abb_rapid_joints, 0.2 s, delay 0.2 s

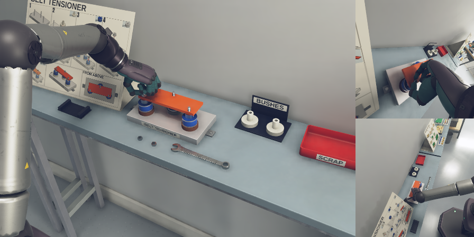R joints -14 33 7 83 -45 60 93, 619 77 958, -1 0 -100, 61 -79 0, 2, tips 18 33 106, 19 58 107, 6 44 72, -9 40 63, -21 39 57. Torso joints 607. Base. Camera -100 -523 1641, 64 43 -64, 52 -85 -6
MoveAbsJ [-13.6,32.5,6.6,83.1,-45.4,60.3,93.1], vmax, fine, tool0;
g_MoveTo 2.4;
Set_thumb [18.0,33.5,106.1];
Set_index [19.0,58.0,107.3];
Set_middle [5.8,43.7,72.0];
Set_ring [-9.5,40.1,63.5];
Set_little [-21.1,39.1,57.3];
Set_torso [606.7];
Set_base [0.0,0.0,0.0];

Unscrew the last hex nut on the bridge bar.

MoveAbsJ [10.3,26.5,24.4,95.1,-37.5,28.2,38.9], vmax, fine, tool0;
g_MoveTo 0.0;
Set_thumb [18.9,44.4,101.0];
Set_index [20.6,48.7,102.3];
Set_middle [6.5,43.7,67.3];
Set_ring [-9.5,40.2,59.2];
Set_little [-20.6,40.1,54.4];
Set_base [0.0,-0.1,0.0];
